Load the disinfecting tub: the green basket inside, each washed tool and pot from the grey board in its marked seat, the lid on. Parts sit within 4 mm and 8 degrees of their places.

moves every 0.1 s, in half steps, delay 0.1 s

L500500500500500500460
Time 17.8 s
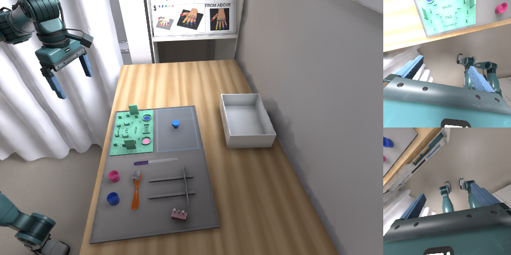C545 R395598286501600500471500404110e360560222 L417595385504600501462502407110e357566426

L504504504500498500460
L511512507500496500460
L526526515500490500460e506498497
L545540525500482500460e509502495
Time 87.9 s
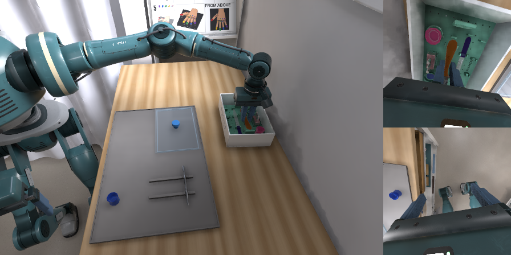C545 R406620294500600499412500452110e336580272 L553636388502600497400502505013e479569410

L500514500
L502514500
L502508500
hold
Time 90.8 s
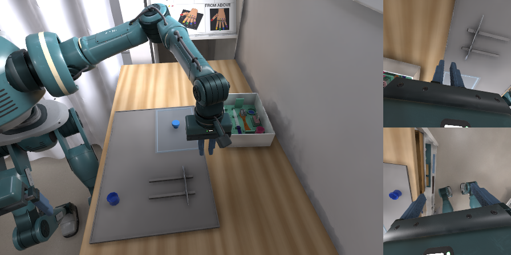C545 R406620294500600499412500452110e336580272 L511622339503600497400503496015e477555407

L447510442498496500500
L463512460
L477510475
L490504487
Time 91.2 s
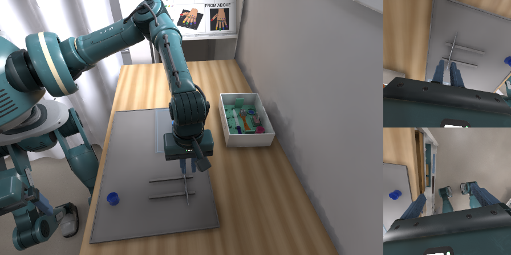C545 R406620294500600499412500452110e336580272 L500624326503600498400503493015e476550398

hold
hold
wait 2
L502510498
L502522498
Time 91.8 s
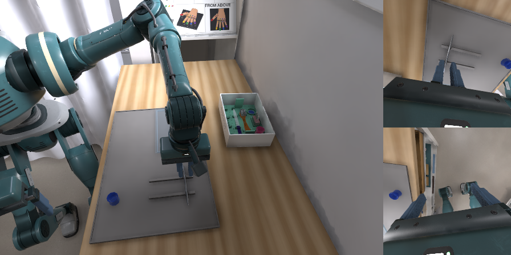C545 R406620294500600499412500452110e336580272 L499625325503600497400503493015e476549397

L500542498500502500500
L498554500
L498552500
L498540500
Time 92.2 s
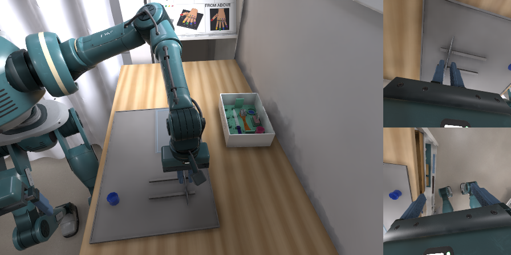C545 R406620294500600499412500452110e336580272 L499634324503600497400503494015e477552395

L498528500
L500518500
L500510500
hold
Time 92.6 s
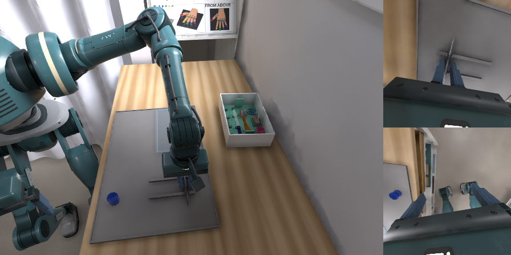C545 R406620294500600499412500452110e336580272 L498639324503600497400502494015e478554394

hold
L500500498500500500485
hold
hold
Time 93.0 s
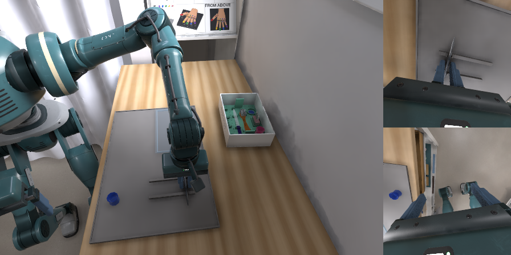C545 R406620294500600499412500452110e336580272 L498639324503600497400502494008e478554393

hold
L500498500
L500490500
L500480500
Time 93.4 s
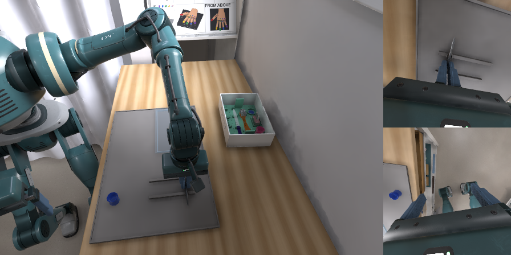C545 R406620294500600499412500452110e336580272 L498639324503600497400503494004e478554393

L500464500
L500448500
L500438500
L502440500
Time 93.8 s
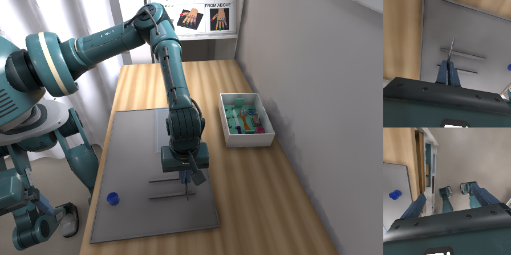C545 R406620294500600499412500452110e336580272 L498630324503600497400503494004e477552395

L502454502
L502472502
L500488502
hold
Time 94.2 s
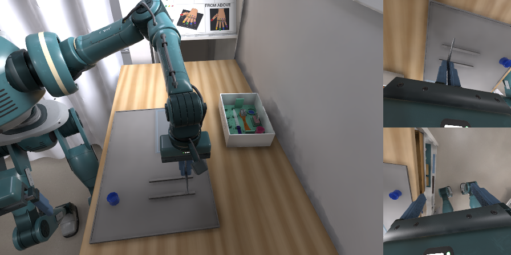C545 R406620294500600499412500452110e336580272 L499622324503600497400503494004e476549397

hold
hold
L505500507
L510500519500502502500
L522502536
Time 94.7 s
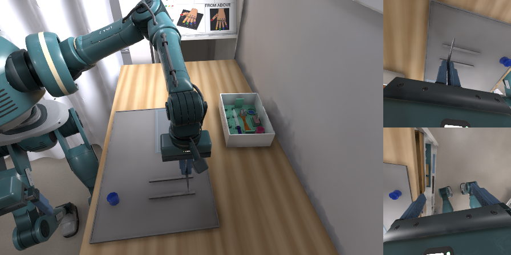C545 R406620294500600499412500452110e336580272 L499622325503600497400502494004e476549397

L532502553500502502500
L544502569500502502500
L550502583500502504500
L555502588500504504500
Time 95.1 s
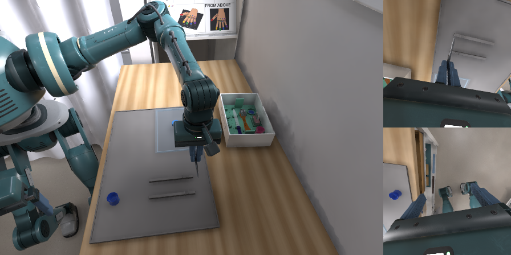C545 R406620294500600499412500452110e336580272 L507622337501600497400501496004e477553406

L555502592500504504500
L555502590502504504500
L557504590
L557502592500502502500
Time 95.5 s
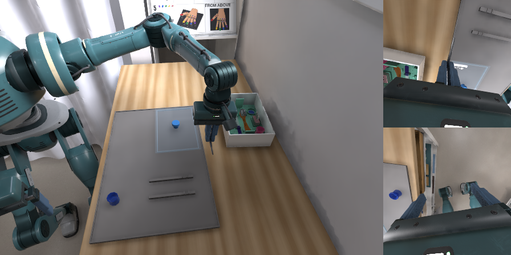C545 R406620294500600499412500452110e336580272 L518623356497600497400497499004e476564419

L555502594500504504500
L555502592502504504500
L555502588502504504500
L550500579
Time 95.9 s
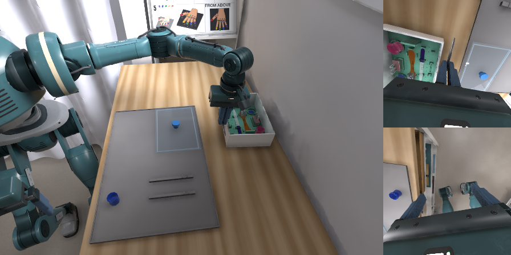C545 R406620294500600499412500452110e336580272 L529623374494600496400494501004e476577425

L542498566500502502500
L530498547
L520496530
L510500513502500500500
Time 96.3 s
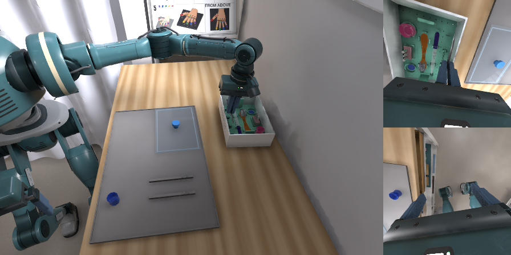C545 R406620294500600499412500452110e336580272 L536623387493600496400493503004e476578425

hold
L500498502
hold
L500500500
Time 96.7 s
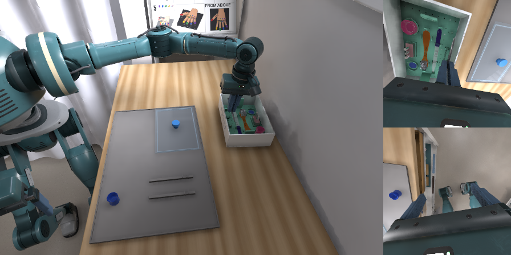C545 R406620294500600499412500452110e336580272 L537623388493600497400493503004e476577425

hold
hold
L500508500
L500520498
L500538498
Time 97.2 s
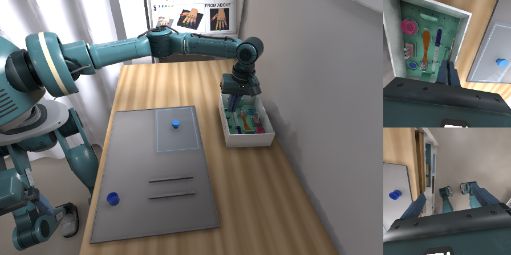C545 R406620294500600499412500452110e336580272 L537624388493600497400493503004e476577425

L500548498
L500548500
L500538500
L500526500
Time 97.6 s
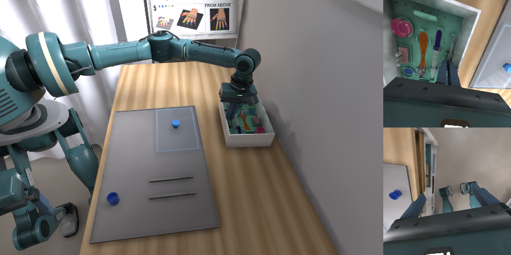C545 R406620294500600499412500452110e336580272 L537632387492600497400493503004e475581425

L498520502
L498514502
L498512502
L500506500
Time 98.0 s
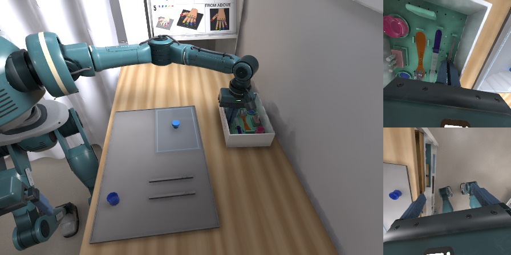C545 R406620294500600499412500452110e336580272 L537637388493600497400493503004e475585426

hold
hold
hold
L500500500500500500514
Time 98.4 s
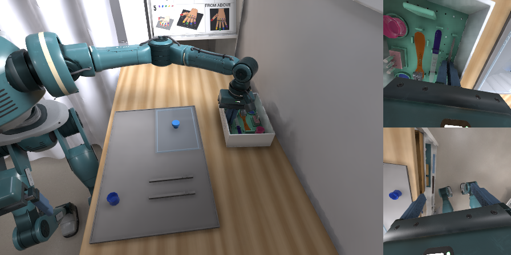C545 R406620294500600499412500452110e336580272 L537638388493600497400493503004e475585426

L500500500500500500506
hold
hold
L500494500
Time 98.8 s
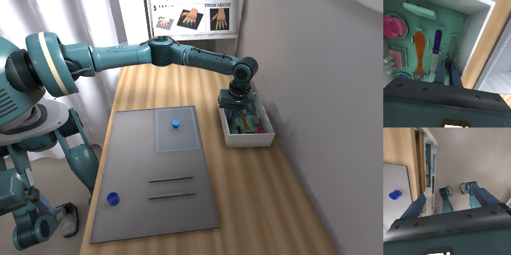C545 R406620294500600499412500452110e336580272 L537638388493600497400493503010e475585426

L500484500
L500462500
L502440500
L489430489
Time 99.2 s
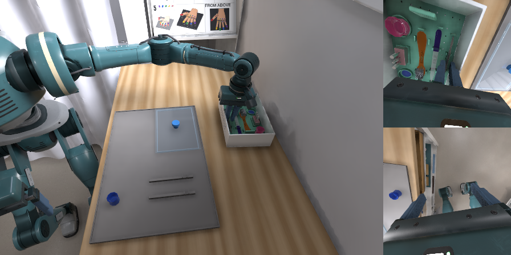C545 R406620294500600499412500452110e336580272 L537633388493600497400493503010e475584426

L466438470498500498500
L442460451494498499531e493560505
L424482437494496497500e487558512
L413498428494496497500e488536516
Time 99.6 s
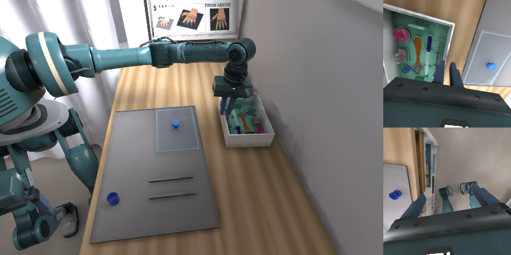C545 R406620294500600499412500452110e336580272 L527621378495600493400495502022e474590426

L408504422494498499500e490512517
L408504420492498499500e493508511
L408502422492498499500e496506504
L410502424492496499500
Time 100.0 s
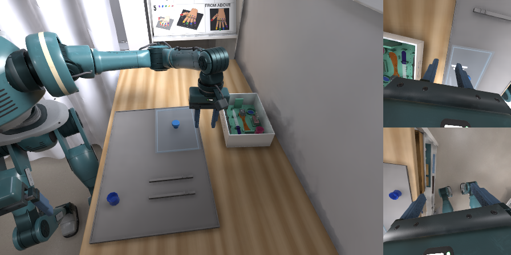C545 R406620294500600499412500452110e336580272 L511621365497599490400498500041e473592429

L410502424492496499500
L408502422490498499500
L406502423490498497500
L406500423492498497500
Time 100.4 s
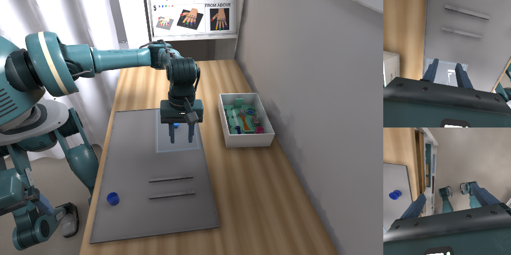C545 R406620294500600499412500452110e336580272 L492621349500599484400500498041e474590428

L408500420492498499500
L410500420492498499500e509376459
L412502422490496499500e503386441
L410504420490496499500e499398426
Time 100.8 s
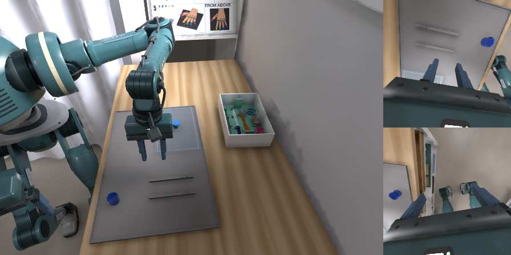C545 R406620294500600499412500452110e336580272 L474621333503598479400503497041e476569422

L410502422490498499500e494410414
L413506428492498501500
L424510439492498501500
L442514453494498501500
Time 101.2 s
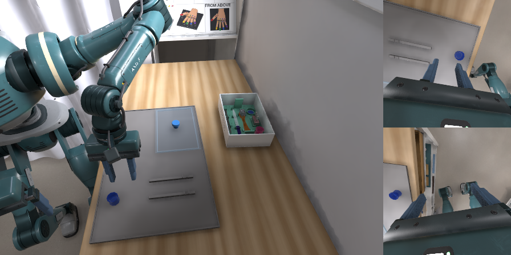C545 R406620294500600499412500452110e336580272 L457622317505597474400504494041e475549405

L460512467
L478508481496500500500
hold
hold
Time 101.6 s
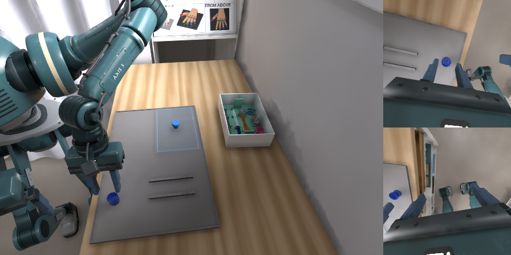C545 R406620294500600499412500452110e336580272 L450624311506596472400504494041e473543394

hold
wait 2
L500510500
L500522500
L498538502
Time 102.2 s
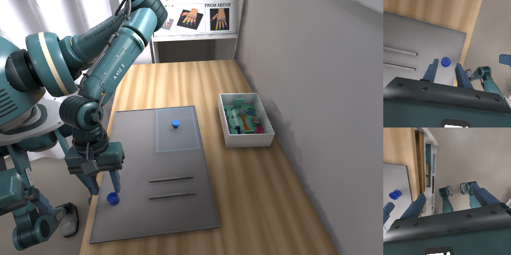C545 R406620294500600499412500452110e336580272 L450624311506596471400504494041e473543394

L498548504
L500544502
L500534500
L500524500
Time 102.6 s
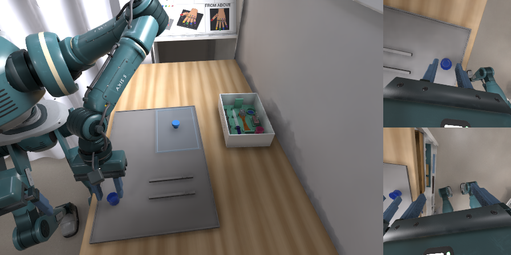C545 R406620294500600499412500452110e336580272 L450633312506596471400504494041e474545390

L500518500
hold
hold
L500500500
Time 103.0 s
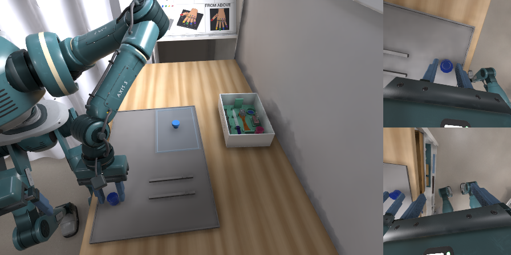C545 R406620294500600499412500452110e336580272 L450637312506596471400504494041e474546388

L500500500500500500482
hold
hold
hold
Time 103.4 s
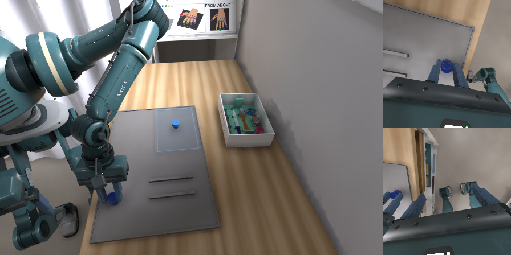C545 R406620294500600499412500452110e336580272 L450637312506596471400504494028e474546388

hold
L500500500500500500495
L500496500
L500488500
L500470498
L500452496
L500440496
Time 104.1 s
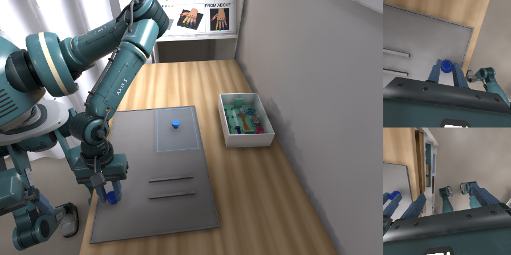C545 R406620294500600499412500452110e336580272 L450634312506596471400504494028e474545390

L500436498
L500442500
L500458500
L500478500
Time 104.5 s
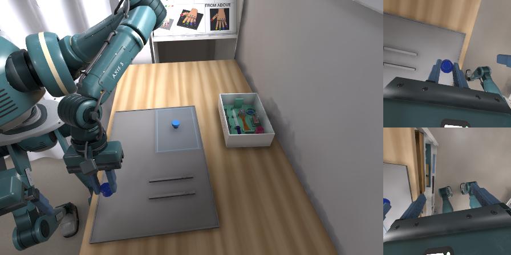C545 R406620294500600499412500452110e336580272 L450621311506596471400504494028e472542394

L500492500
hold
hold
L511500507500496500500e507512511
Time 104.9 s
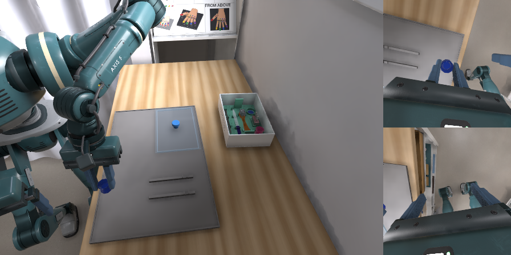C545 R406620294500600499412500452110e336580272 L450618311506596471400504494028e472541395

L522500518502492502500
L540500533502486502500
L556500546504480502500
L574500560504472502500
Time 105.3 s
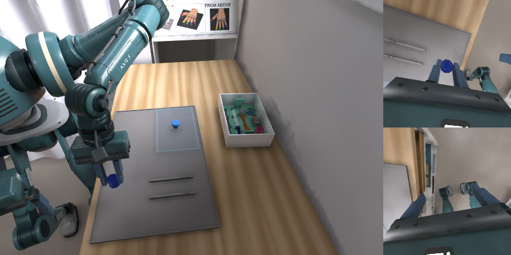C545 R406620294500600499412500452110e336580272 L456618316507596473401503486028e473544400

L585502568504466502500
L591502574504464502500
L592500576504464502500
L592500576506466499500
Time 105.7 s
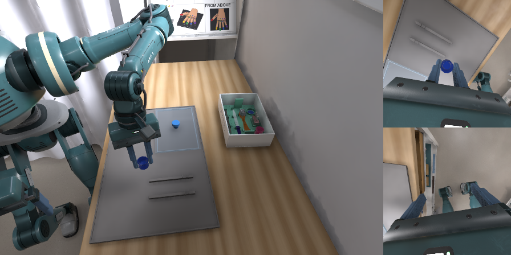C545 R406620294500600499412500452110e336580272 L473618331511597477407502464028e475558417

L592500576506466499500e497660541
L591502574504464500500e488646518
L596502575504462500500
L594502575506464499500e482560516
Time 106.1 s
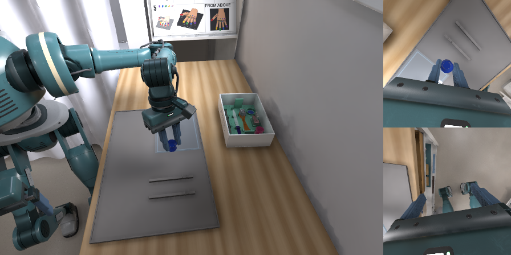C545 R406619294500600499412500452110e336581272 L493618346515597482418501442028e474589426

L592504576504464500500e484530518
L592502578504464498500e486512522
L592500578504464496500e490504517
L592500576502464496500e493504511
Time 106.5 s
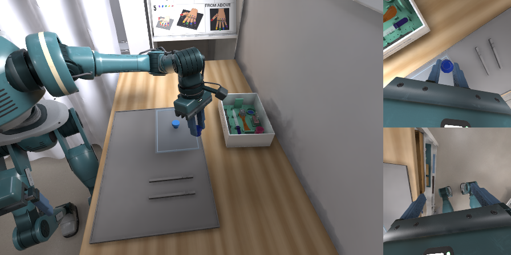C545 R406620294500600499412500452110e336580272 L511619363518598488435503424028e471598429

L594500577502464496500
L596500577502464496500
L598498575502464496500
L600496577499464494500
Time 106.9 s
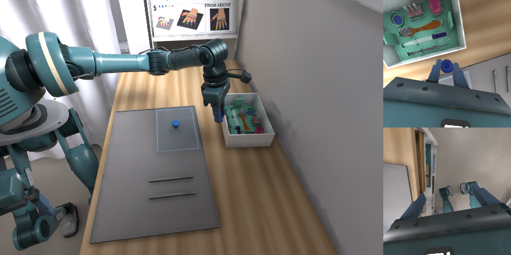C545 R406620294500600499412500452110e336580272 L531620379522597494456504410028e470598431

L598494575499466494500
L596494575499464494500
L593496572499464494500
L582498565499470494500
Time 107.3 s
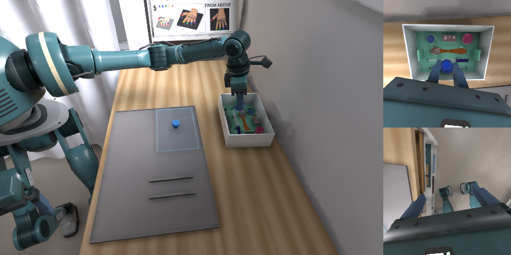C545 R406620294500600499412500452110e336580272 L550619395525597499480504402028e472592429

L571498556501474494500
L553496540501482494500
L535494526499488494500
L520494512500494496500
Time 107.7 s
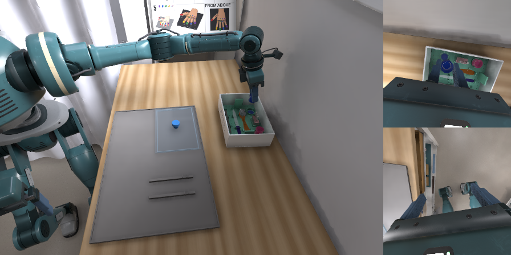C545 R406620294500600499412500452110e336580272 L562620406528596503496504400028e475580426

hold
hold
hold
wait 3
L500510500
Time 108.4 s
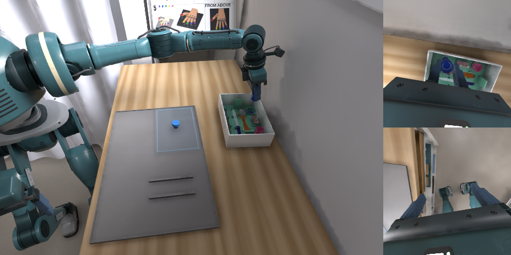C545 R406620294500600499412500452110e336580272 L564619407529596503498504400028e476578425

L498520500500498500500
L496540500
L496552498
L498554498
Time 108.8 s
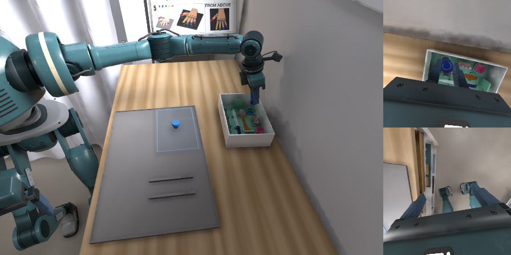C545 R406620294500600499412500452110e336580272 L563625407529596504499504400028e475580426

L498544498
L500530500
L500520502e498498504
L500514502e496496504
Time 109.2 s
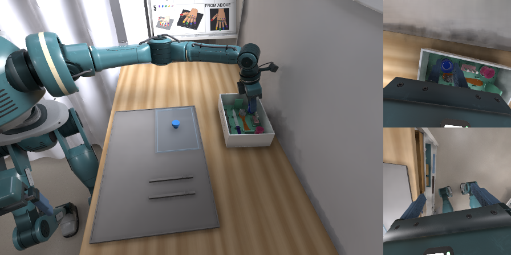C545 R406620294500600499412500452110e336580272 L563633407529596504499504400028e474585427

L498514500e500502502
Le500508500
hold
hold
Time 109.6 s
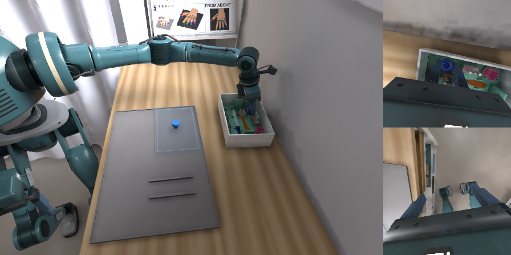C545 R406620294500600499412500452110e336580272 L563635407529596504499504400028e474585427

hold
L500500500500500500515
L500500500500500500508
hold
hold
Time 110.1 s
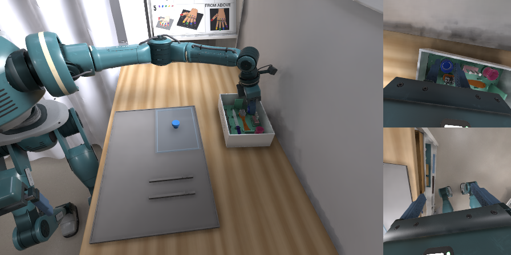C545 R406620294500600499412500452110e336580272 L563635407529596503499504400036e474585427

L500496500
L500486502
L502466502
L502444500
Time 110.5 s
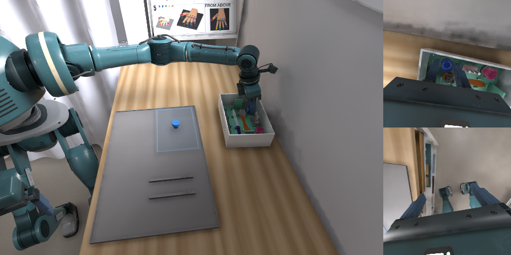C545 R406620294500600499412500452110e336580272 L563632407529596503499504400036e474584427

L485438494500500502500
L456446487498498504500
L427468480499496508506
L406486475499496510500
